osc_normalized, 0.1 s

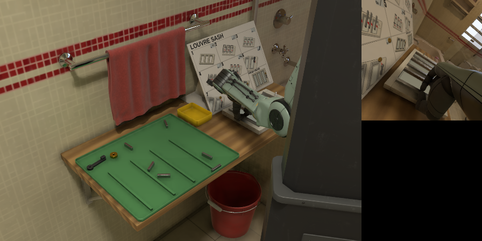R 579 183 21, 10 -2 -99, 70 -71 8, 0, tips 22 44 128, 25 67 131, 8 54 76, -14 52 67. Base. Camera -695 205 832, 82 15 -55, 18 -98 0

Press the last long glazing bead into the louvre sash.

[0.000, -0.002, 0.003, 0.000, 0.000, 0.000, 1.00, 0.000, 0.000, 0.000, 0.000, 0.000, 0.000, 0.000, 0.000, 0.000, 0.000, 0.000, 0.000, 0.000, 0.000, 0.000]
